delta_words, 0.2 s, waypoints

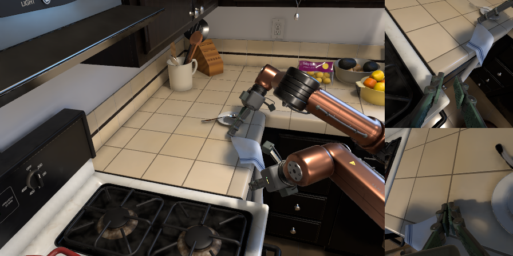R 129 686 1090, -57 75 -33, -11 33 94, 1. L 169 644 718, -25 74 63, 93 0 37, 26. Camera 719, -3 52 85, 100 5 0

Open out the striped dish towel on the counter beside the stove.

R right 0 tipaway 0 close 1 L right 0
